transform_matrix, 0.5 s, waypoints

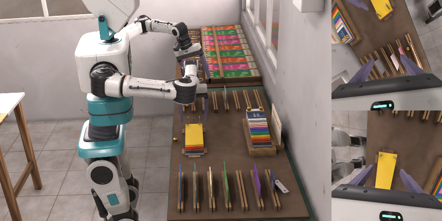R 408 -3 93, 0 0 -100, 100 -9 0, 100. L 462 242 192, 31 -14 -94, -85 40 -34, 100. Base. Camera 263 -1727 1039, 1 89 -46, 100 -5 -7
right matrix: 0.089 0.996 0.005 0.408 0.996 -0.089 0.004 -0.003 0.004 0.004 -1.000 0.093; gripper: 0.100
left matrix: -0.420 -0.854 0.307 0.462 -0.908 0.396 -0.140 0.242 -0.002 -0.338 -0.941 0.192; gripper: 0.100
base: 0.000 0.000 0.000

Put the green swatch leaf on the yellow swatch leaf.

right matrix: 0.089 0.996 0.002 0.440 0.996 -0.089 0.001 -0.199 0.002 0.002 -1.000 0.127
left matrix: -0.420 -0.854 0.308 0.462 -0.908 0.396 -0.140 0.242 -0.002 -0.338 -0.941 0.193
